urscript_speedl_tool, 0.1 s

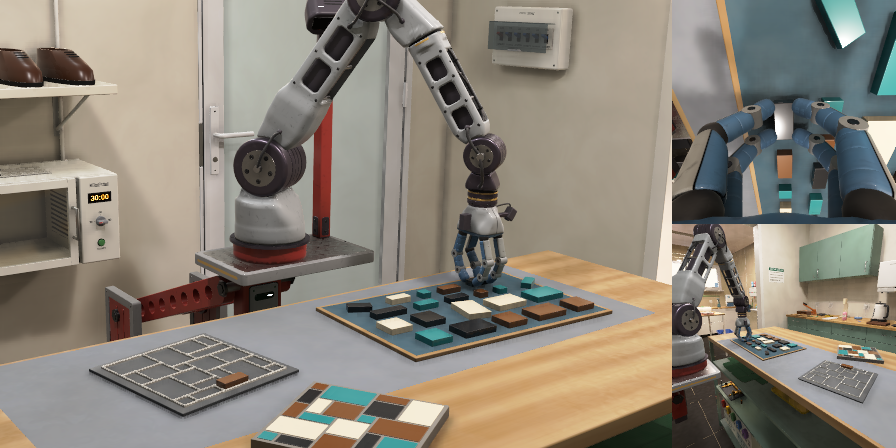R 300 540 1827, 0 100 0, 57 0 -82, 16, tips 18 -16 146, 18 16 145, -18 16 146, -18 -16 146. Camera 570, 1 23 97, 100 -2 0

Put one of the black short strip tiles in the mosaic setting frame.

speedl(in_tool([-0.011, 0.001, -0.100, 0.00, 0.00, 0.00]), a=5)
rq_move(252)
set_thumb([0.000, 0.000, 0.000])
set_index([0.000, 0.000, 0.000])
set_middle([0.000, 0.000, 0.000])
set_ring([0.000, 0.000, 0.000])
